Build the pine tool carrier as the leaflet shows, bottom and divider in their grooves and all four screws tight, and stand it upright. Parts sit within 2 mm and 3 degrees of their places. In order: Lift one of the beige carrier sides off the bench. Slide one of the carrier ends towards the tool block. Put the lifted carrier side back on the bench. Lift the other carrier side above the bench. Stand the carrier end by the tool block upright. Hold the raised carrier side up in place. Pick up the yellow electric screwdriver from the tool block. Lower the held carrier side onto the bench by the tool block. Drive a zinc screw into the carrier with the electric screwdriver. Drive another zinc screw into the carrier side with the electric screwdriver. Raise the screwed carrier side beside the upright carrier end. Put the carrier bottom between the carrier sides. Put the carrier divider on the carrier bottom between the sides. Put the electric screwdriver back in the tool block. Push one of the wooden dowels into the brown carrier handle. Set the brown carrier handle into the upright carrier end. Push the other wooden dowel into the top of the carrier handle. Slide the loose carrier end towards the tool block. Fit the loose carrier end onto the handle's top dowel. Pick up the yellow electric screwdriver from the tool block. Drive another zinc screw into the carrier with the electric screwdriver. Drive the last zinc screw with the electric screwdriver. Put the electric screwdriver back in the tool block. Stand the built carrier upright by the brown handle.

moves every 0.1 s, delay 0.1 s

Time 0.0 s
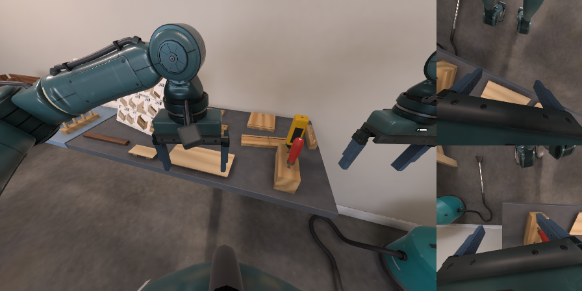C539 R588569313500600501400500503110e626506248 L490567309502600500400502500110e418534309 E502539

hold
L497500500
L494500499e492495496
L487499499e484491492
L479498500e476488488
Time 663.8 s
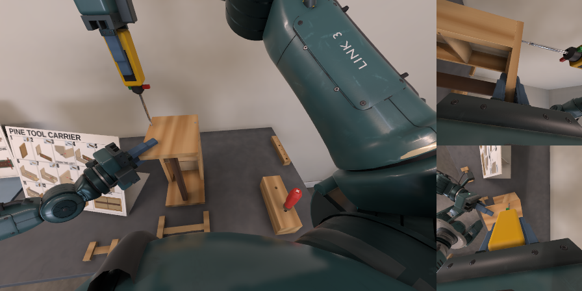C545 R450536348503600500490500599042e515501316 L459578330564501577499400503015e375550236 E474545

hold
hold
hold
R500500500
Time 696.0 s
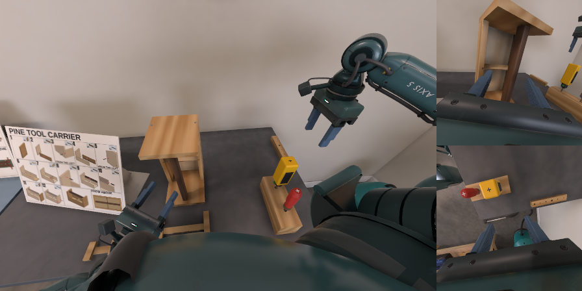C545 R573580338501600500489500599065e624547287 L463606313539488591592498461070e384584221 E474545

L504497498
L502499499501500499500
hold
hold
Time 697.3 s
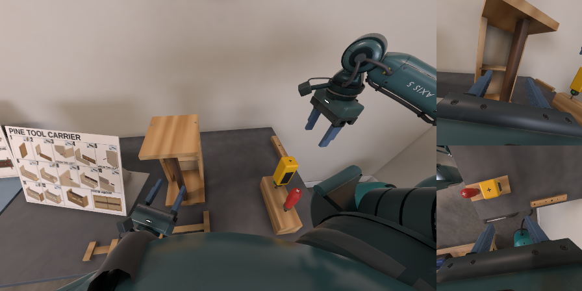C545 R573580338501600500489500599065e624547287 L467609319524487596597497476070e395595227 E474545

L505505518500487500500
L503503516500487500480
L501502514500487500500
L500502513499488500500
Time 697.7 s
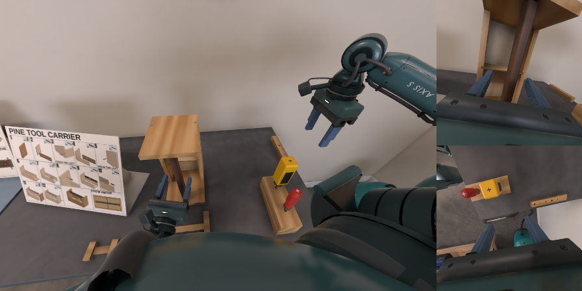C545 R573580338501600500489500599065e624547287 L468610327505487599600497495065e405602231 E474545

L499502511500490500500
L500501509500492500500
L500500506500494500500
L500500504500497500500
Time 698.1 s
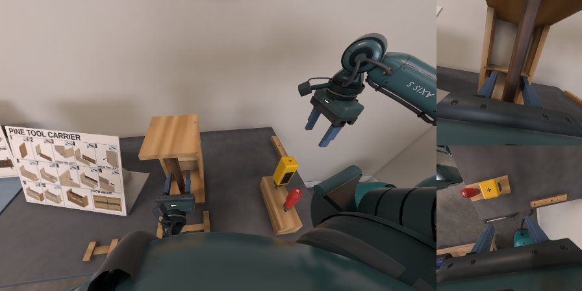C545 R573580338501600500489500599065e624547287 L468611331491487599600497509050e412606234 E474545

L499501501500498500500
L500500500
hold
hold
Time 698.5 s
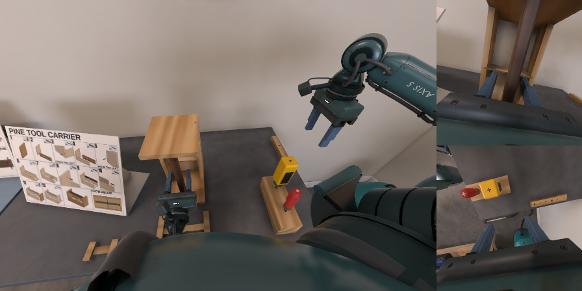C545 R573580338501600500489500599065e624547287 L468611332488487598599497512050e413606234 E474545

L500500500500501500486
hold
L501500500500500500500
hold
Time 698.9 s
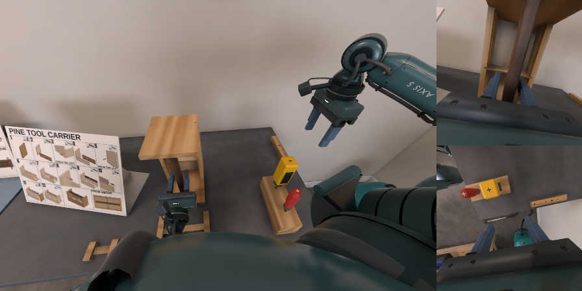C545 R573580338501600500489500599065e624547287 L468611332489487598599497511036e413606234 E474545

hold
hold
L500500500500500500464
hold
hold
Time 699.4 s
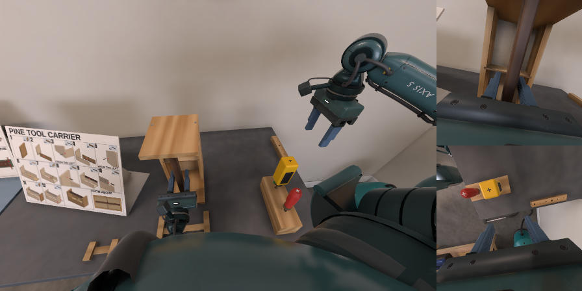C545 R573580338501600500489500599065e624547287 L468611332489487598599497511030e413606234 E474545

hold
hold
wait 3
L500499501499500500500
L500499502498500500500
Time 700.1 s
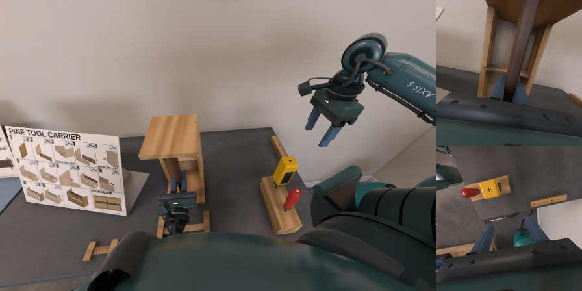C545 R573580338501600500489500599065e624547287 L468611332489487598599497511018e413606234 E474545

L500497505496500500500
L499495506495500499500
L499494508493500499500
L499493508492500499500
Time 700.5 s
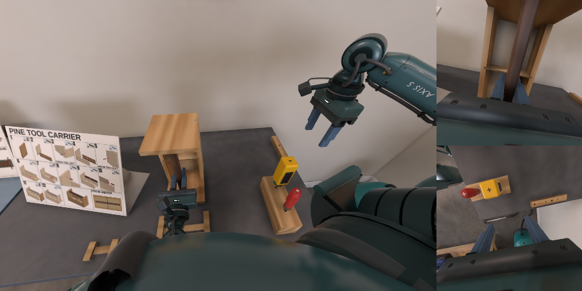C545 R573580338501600500489500599065e624547287 L468610334489492599599497511018e413605236 E474545

L499492508492500499500
L499492507492500499500
L499492505492500499500
L499491504492500499500
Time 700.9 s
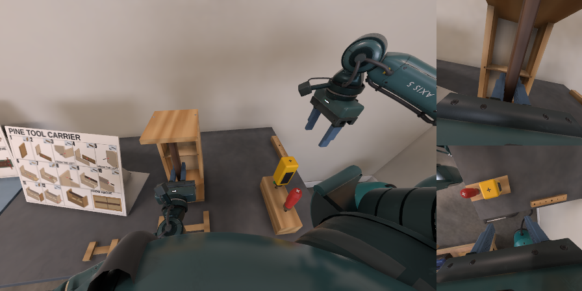C545 R573580338501600500489500599065e624547287 L468607337489505599599498511018e412604238 E474545

L500492503492500499500
L500491503493500499500
L500492503493500499500
L500493502493500499500
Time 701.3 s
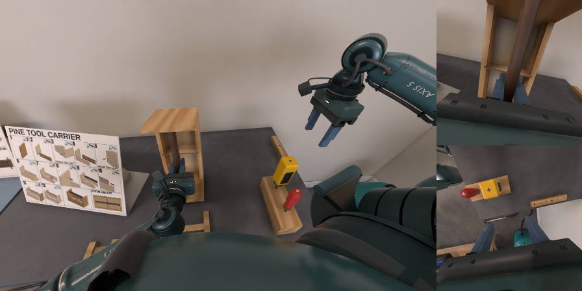C545 R573580338501600500489500599065e624547287 L467605339489519598599498512018e411601242 E474545

L500494502493500499500
L501495501493500499500
L500495501493499499500
L500496500493500499500
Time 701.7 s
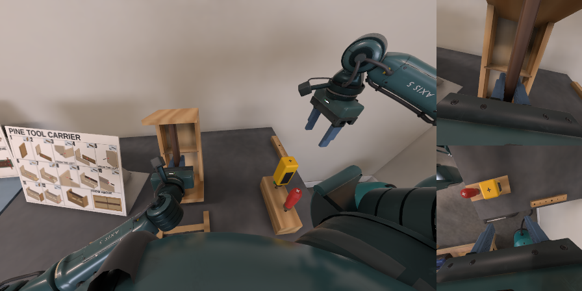C545 R573580338501600500489500599065e624547287 L467603340489531594599498512018e411599246 E474545

L499497500493500499500
L499497500493500499500
L500497501493500499500
L500497501492500499500
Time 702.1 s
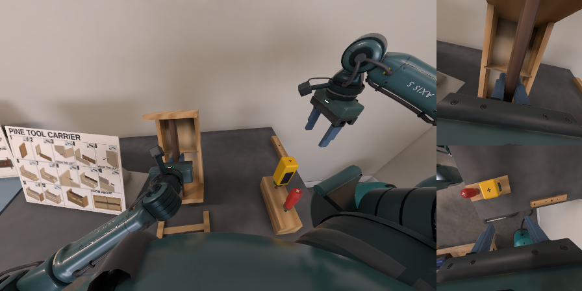C545 R573580338501600500489500599065e624547287 L467602341490542590599498512018e411597250 E474545

L500498502492499499500
L500499502493499499500
L500500502493500499500
L500501502492500499500
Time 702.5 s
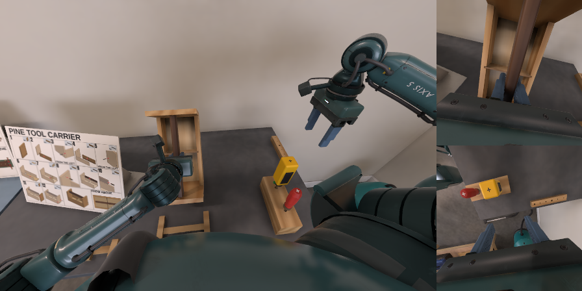C545 R573580338501600500489500599065e624547287 L467602342490553584599499513018e413594254 E474545

L500501502492500499500
L500501501492500499500
L500502502491500499500
L500502503491500499500
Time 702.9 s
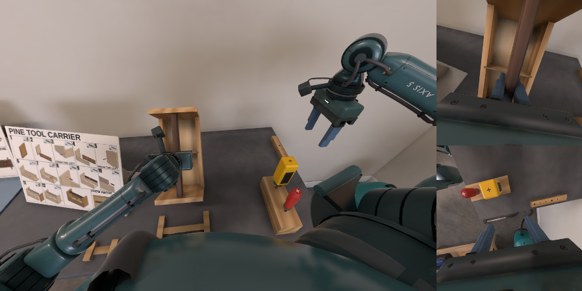C545 R573580338501600500489500599065e624547287 L467602343491564576599499513018e414592258 E474545

L500503504492500499500
L500503504493500499500
L500504505493499499500
L500505505493499499500
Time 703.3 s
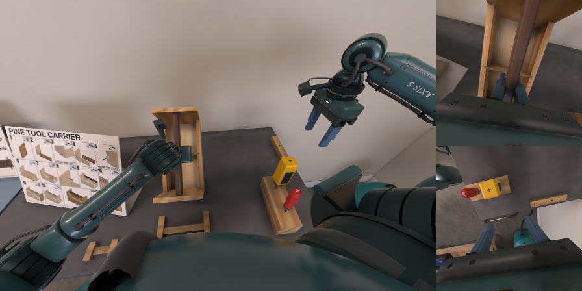C545 R573580338501600500489500599065e624547287 L467604345492574567599500512018e417589263 E474545

L500505505492500499500
L500506505492500499500
L499505505493500499500
L499505505494499499500
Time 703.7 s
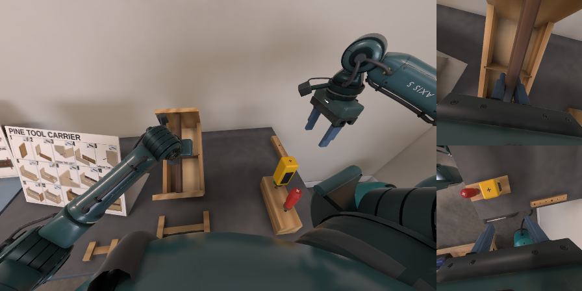C545 R573580338501600500489500599065e624547287 L467606347493582557599500513018e420586267 E474545

L499504504495499499500
L499502503497500499500
L499501502498500500500
L499499502
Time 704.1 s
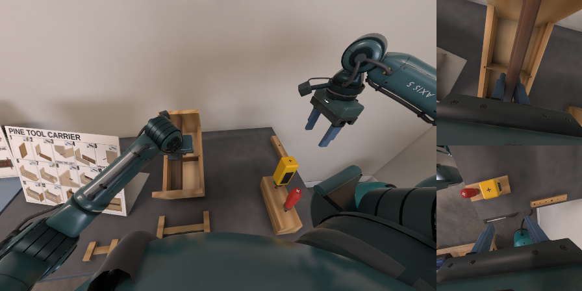C545 R573580338501600500489500599065e624547287 L467608349494587549599500513018e421585269 E474545

hold
L500497500502500500500
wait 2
L500498501
L500499502
L500500503500500499500
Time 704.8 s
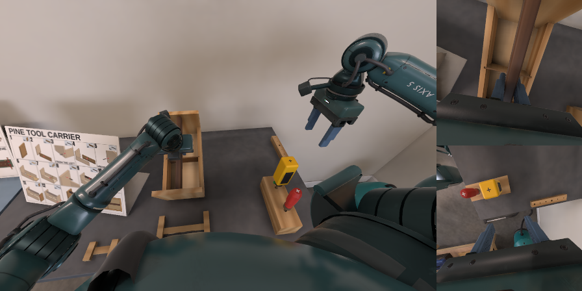C545 R573580338501600500489500599065e624547287 L467609349494588548599500513018e422585269 E474545

L499501504498500499500
L499502505496500499500
L498503506495500499500
L498503507495500499500
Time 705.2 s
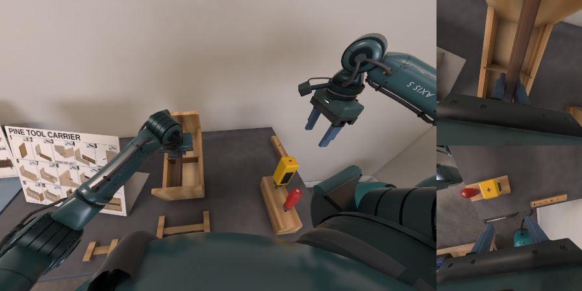C545 R573580338501600500489500599065e624547287 L466611351495591542599500513018e424583271 E474545

L499503508494500499500
L499504508494499499500
L500504507494499499500
L499504507494500500500
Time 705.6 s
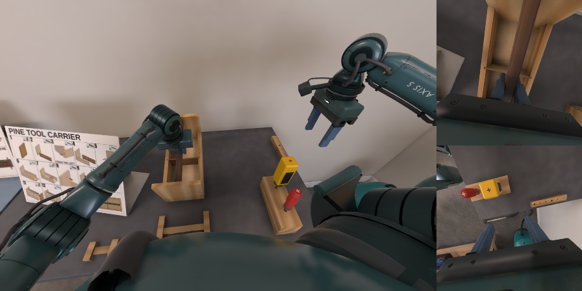C545 R573580338501600500489500599065e624547287 L465614355496595532599500514018e428579275 E474545

L500504507494501499500
L500503507494500499500
L500504505494500499500
L500503505495500500500
